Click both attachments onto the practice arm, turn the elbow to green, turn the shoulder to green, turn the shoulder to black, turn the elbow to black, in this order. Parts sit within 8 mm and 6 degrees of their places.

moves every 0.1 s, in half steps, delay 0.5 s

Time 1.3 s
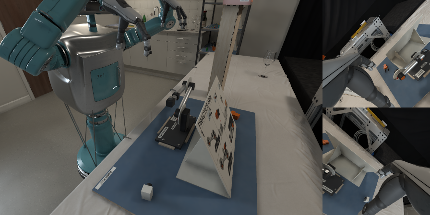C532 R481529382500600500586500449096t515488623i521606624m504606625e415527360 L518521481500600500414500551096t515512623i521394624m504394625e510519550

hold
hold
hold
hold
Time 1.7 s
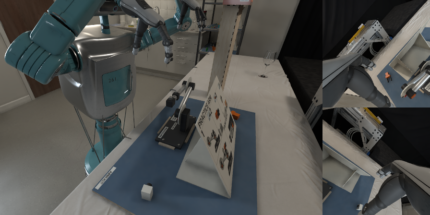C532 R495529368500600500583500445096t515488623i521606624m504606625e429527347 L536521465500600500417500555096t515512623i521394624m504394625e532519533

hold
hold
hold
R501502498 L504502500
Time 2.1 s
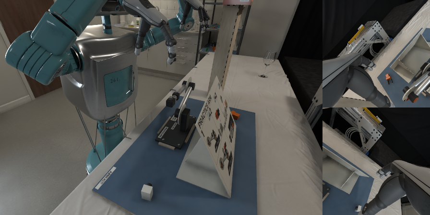C532 R495528367500600500583500445096t515488623i521606624m504606625e431527345 L537521463500600500417500556096t515512623i521394624m504394625e536519530

R500506496t500501500e490496497 L512504499e497500510
R498510495497498501500i500499500m500499500e483494494 L521508499e493498521
R497514492m500498500e483496494 L528510503500502500500t500499500e492498525
R497518487496498503500i500499500e481502493 L536514505t500495501i500503501m500502500e493504526
R498524486496496503500t500502501i500498501m500497500e480504492 L543518504500502500500t500499501i500502501e494506524
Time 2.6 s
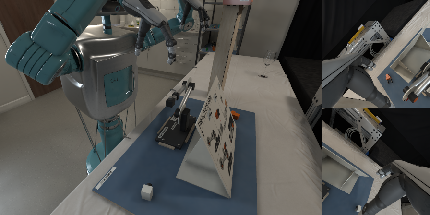C532 R496529366500600500583500444096t515488623i521606624m504606625e431527345 L537521463500600500417500555096t515512623i521394624m504394625e536519530

R497528485495496502500m500498500e474504489 L550522503500504500500e497512523
R496534482495496502500t500503501i500497501m500497500e470502489 L555526503t499500500i500501500m500502500e503522515
R495538479494496503500e465502489 L563534504500504500500t500498500e507530513
R497544476494494503500t500504500m500497500e467504490 L571536503t500497501i500501500m500503500
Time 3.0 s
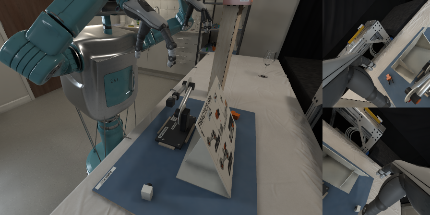C532 R496531365500600499584500445096t515489623i521604624m504606625e429526344 L541523463500600500417500556096t515512623i521394624m504394625e535519533

R497546476494494503500t500504501i500498500m500499500 L572538499498504499500t500494502i500499500m500501500
R496546473494494503500t500512502i500492501m500496500 L569542497498504499500t500498501i500497499m500502500
R498548474491494504500t500502500i500497500 L565544496501504498500t500497501i500497499
R499550477491494504500t500509501i500496501m500496500 L562546494501504498500t500489502i500504501m500505500
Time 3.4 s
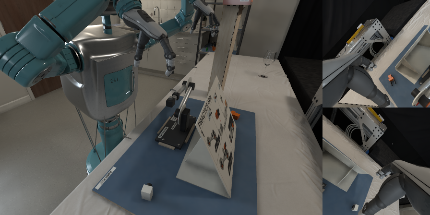C532 R495536362498600495585499447096t515491624i521602625m504603625e423527342 L552527464500600500418499558096t515511623i521398625m504396625e535521537

R499550477494494503500t500496499i500501499 L558548492500506500500t500500499i500499499m500502500
R497550476494494503500t500501500i500499500m500498500 L558550492t500501499m500502500
R496550478492494503500t500513500i500491500m500494500 L555552490498504499500m500501500
R496548478491494504500t500501499i500498499m500495500 L550554490499504497500t500501499m500502500
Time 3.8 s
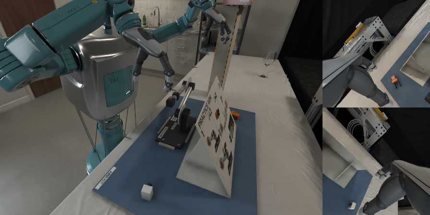C532 R494546356495599490587499451087t515497625i521598626m504600625e418530340 L567536464499600500420500560091t515505625i521401626m504398625e537528538

R496548478493494505500t500499499i500498499m500497500 L547554488499504497500e506518492
R497548480494494503500t500501500i500498500m500496500 L543554486500504500500t500498500m500503500e506514489
R497552480492494503500t501517499i500488500m500492499 L540554484500504500500t500490501i500498499m500504500
R497550480491494504500t500502499i500497500m500497500 L536556483500504500500t500498500i500493498m500502500
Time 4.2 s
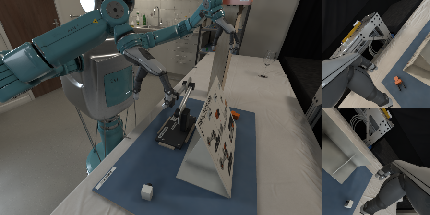C532 R493557351493598484589499455081t515500625i521595626m504596625e414535338 L579546463499600500422499563085t515502625i521404627m504401625e538532537

R497552480493494505500t500504500i500495500m500497500 L535560480498504499500i500498498m500501500
R498554483494494503500t499494500i500502500m500500501e488516498 L534562477499504497500t500499500i500496499m500502500
R498554483492494503500e483512498 L530566473501504498500t501483500i500506501m500507500
R497552480492494503500t500499500i500501500m500498500e485516499 L529570470500504500500t500499500i500500499m500502500
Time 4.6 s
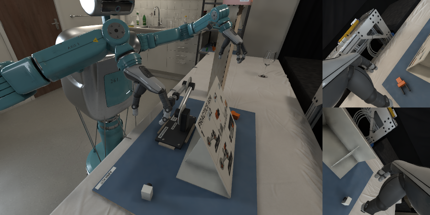C532 R493567346491597478591499459073t515504625i521591625m504591625e411540337 L590557460500600500424499565084t515503624i521405627m504403625e540536535

R497552480494494503500t500503500i500497500m500499500 L527572469i500501499
R494556481495496502500t500501500i500499500m500498500 L526574471498504499500t500507499i501501498m500499500
R496556482495496502500t500505500i500497500m500498500 L521574473
R498556483495496502500t501514498i500491499m500494499 L516572474501504498500t500499500i500504500m500502500
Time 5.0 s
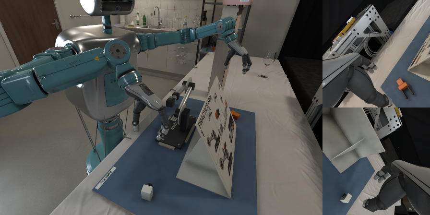C532 R492578342489595472593500463060t515511625i521584626m504586625e408544336 L597570456500600500426500568080t515500625i521403626m504406625e542541531

R498554483495496502500t500500499i500499500m500499500 L510572480t500496500
R497554485t500507499i500494499m500495499 L506570488500502500500t500499500i500503500m500501500
R497550487496498500500t499494500i500503500m500500501 L501564494e501520494
R499546488496498500500t500497500i500501500m500499500 L499558497
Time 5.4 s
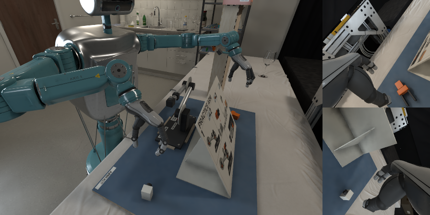C532 R491589337488594467594500467058t515511625i521583626m504585625e405548336 L603585449499600500428500570075t515497625i521405626m504409625e543547524

R498540490497496501500 L499550497
R497534492497498501500t500499500m500499500e497504501 L497546496
R497526494497498501500 L498538499
R500522496 L498532499
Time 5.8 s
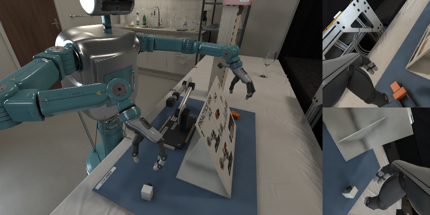C532 R490601334488592463595500470049t515516624i521579625m504581625e403553336 L606600445500600500430499571070t515495624i521409625m504410625e544554518

R500516496 L500524500
R499510497 L500514500
R499504497 L500506500
R500502500497500501500 L500502500
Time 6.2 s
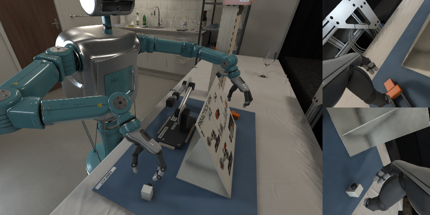C532 R490610331488591461596500471051t515514624i521580625m504580625e403556336 L606611444500600500430500571071t515495624i521410625m504410625e544558518

hold
R500500500
hold
R500504500 L500502500
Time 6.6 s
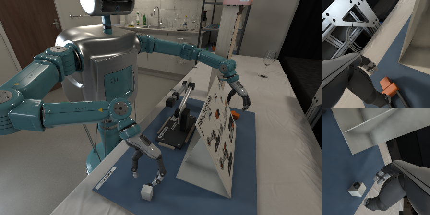C532 R490613331488591460596500472051t515514624i521580625m504579625e403557337 L605617444500600500430500572071t515495624i521410625m504410625e543560517

R500508500 L501506503
R500516500 L501512503
R500520500 L501516503
R500524500 L500520500
